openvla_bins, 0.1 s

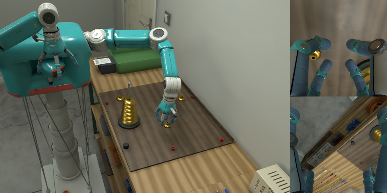R -348 -117 1053, -4 80 60, 94 -17 29, 126, tips 0 -73 123, 72 0 123, 0 72 123, -72 0 123. L 95 121 1304, -12 81 57, -41 48 -78, 35, tips 0 24 123, 24 0 123, 0 -24 123, -24 0 123. Base. Camera 998, 3 -80 -60

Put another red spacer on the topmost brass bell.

128 128 128 128 128 128 255 128 128 128 128 128 128 128 128 128 128 128 128 135 141 127 129 131 125 72 128 128 128 128 128 128 128 128 128 128 128 128 128 128 128
